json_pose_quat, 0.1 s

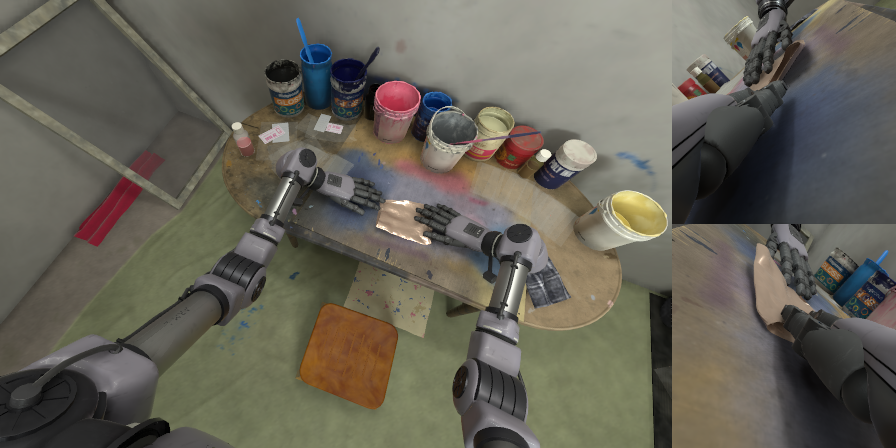R 610 -126 463, 9 28 -96, 27 92 29, 32, tips 56 104 74, 31 145 94, 5 156 98, -20 147 95, -44 122 85. L 598 159 464, 10 -28 -95, -26 92 -30, 29, tips 56 -104 74, 30 -142 98, 5 -155 100, -20 -144 99, -44 -122 85. Base. Camera 217 26 1198, 39 18 -90, 42 -91 0
{"right": {"position": [0.610, -0.126, 0.463], "rotation": [0.025, 0.142, 0.979, 0.144], "gripper": 0.032, "thumb": [0.056, 0.104, 0.074], "index": [0.031, 0.145, 0.094], "middle": [0.005, 0.156, 0.098], "ring": [-0.020, 0.147, 0.095], "little": [-0.044, 0.122, 0.085]}, "left": {"position": [0.598, 0.159, 0.464], "rotation": [0.030, -0.135, 0.979, -0.150], "gripper": 0.029, "thumb": [0.056, -0.104, 0.074], "index": [0.030, -0.142, 0.098], "middle": [0.005, -0.155, 0.100], "ring": [-0.020, -0.144, 0.099], "little": [-0.044, -0.122, 0.085]}, "base": [0.000, 0.000, 0.000]}

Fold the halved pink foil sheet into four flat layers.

{"right": {"position": [0.611, -0.153, 0.457], "rotation": [0.021, 0.155, 0.979, 0.130], "gripper": 0.017, "index": [0.030, 0.139, 0.102], "middle": [0.005, 0.147, 0.108], "ring": [-0.019, 0.141, 0.101]}, "left": {"position": [0.592, 0.162, 0.452], "rotation": [0.018, -0.142, 0.982, -0.119], "gripper": 0.015, "thumb": [0.056, -0.103, 0.074], "index": [0.029, -0.139, 0.102], "middle": [0.005, -0.132, 0.120], "ring": [-0.020, -0.146, 0.094]}}
